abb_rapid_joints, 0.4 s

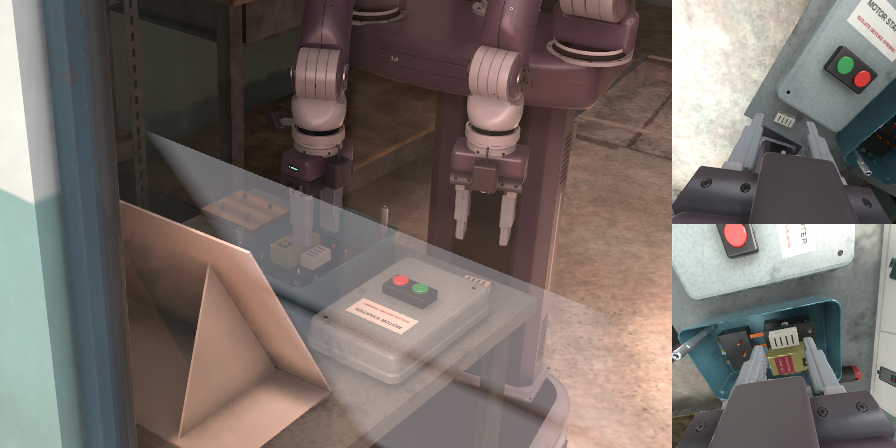R joints -18 38 37 64 0 40 -59, 501 -48 110, 0 -1 -100, 98 -22 0, 47. L joints -4 35 15 111 0 20 15, 419 163 125, 0 0 -100, 19 -98 0, 48. Torso joints 712. Base. Camera 1707 577 827, -79 -39 -46, -45 89 2
T_ROB_R: MoveAbsJ [-17.8,37.6,37.5,64.5,-0.4,40.3,-59.2], vmax, fine, tool0;
T_ROB_R: g_MoveTo 47.5;
T_ROB_L: MoveAbsJ [-4.2,34.9,14.5,110.6,0.0,20.0,15.4], vmax, fine, tool0;
T_ROB_L: g_MoveTo 48.1;
Set_torso [711.6];
Set_base [0.0,0.0,0.0];

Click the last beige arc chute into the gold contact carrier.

T_ROB_R: MoveAbsJ [-7.8,27.8,40.0,72.9,-0.7,39.4,-57.6], vmax, fine, tool0;
T_ROB_L: MoveAbsJ [-7.5,40.8,21.3,111.6,2.5,6.2,2.8], vmax, fine, tool0;
Set_base [-0.1,-0.1,0.0];
